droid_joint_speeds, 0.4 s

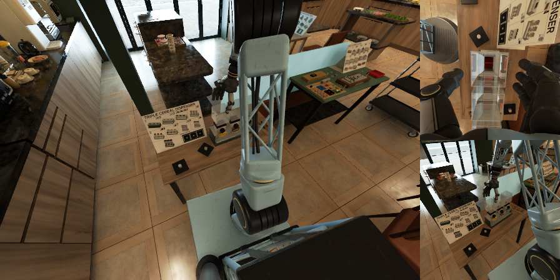R joints 0 27 -20 102 25 62 -40, 677 -109 356, -2 25 -97, 99 12 1, 116, tips 0 -71 176, 30 68 178, 0 68 178, -30 68 178. Torso joints 555. Base. Camera 10 182 938, 57 -18 -80, -30 -96 0

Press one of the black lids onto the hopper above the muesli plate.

[-0.05, -0.06, -0.01, 0.05, -0.03, -0.03, 0.05, 0.27, 0.000, 0.014, 0.000, 0.000, -0.006, 0.000, 0.000, -0.009, 0.000, 0.000, -0.007, 0.000, 0.000, 0.000, 0.000, 0.000]
